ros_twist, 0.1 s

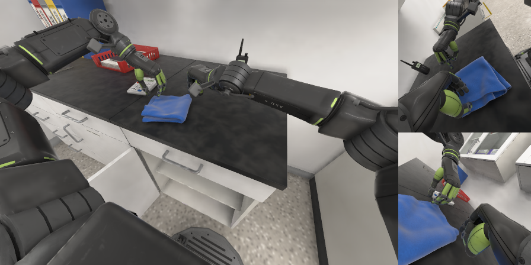R 515 267 945, 27 46 -84, 43 73 54, 0, tips 21 44 80, 17 48 124, 6 43 75, -10 40 66, -22 39 60. L 447 394 939, -1 0 -100, -38 92 0, 22, tips 15 -28 125, 21 -65 125, 4 -65 125, -13 -66 122, -28 -68 109. Camera 95 37 1194, 64 30 -71, 42 -91 0

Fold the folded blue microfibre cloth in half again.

right_twist: {linear: {x: 0.000, y: 0.000, z: 0.000}, angular: {x: 0.00, y: 0.00, z: 0.00}}
right_gripper: {position: 0.000}
right_thumb: {thumb_x: 0.000, thumb_y: 0.000, thumb_z: 0.000}
right_index: {index_x: 0.000, index_y: 0.000, index_z: 0.000}
right_middle: {middle_x: 0.000, middle_y: 0.000, middle_z: 0.000}
right_ring: {ring_x: 0.000, ring_y: 0.000, ring_z: 0.000}
right_little: {little_x: 0.000, little_y: 0.000, little_z: 0.000}
left_twist: {linear: {x: 0.039, y: 0.025, z: -0.028}, angular: {x: 0.03, y: 0.00, z: -0.01}}
left_gripper: {position: 0.023}
left_thumb: {thumb_x: 0.000, thumb_y: 0.000, thumb_z: 0.000}
left_index: {index_x: 0.000, index_y: 0.000, index_z: 0.000}
left_middle: {middle_x: 0.000, middle_y: 0.000, middle_z: 0.000}
left_ring: {ring_x: 0.000, ring_y: 0.000, ring_z: 0.000}
left_little: {little_x: 0.000, little_y: 0.000, little_z: 0.000}
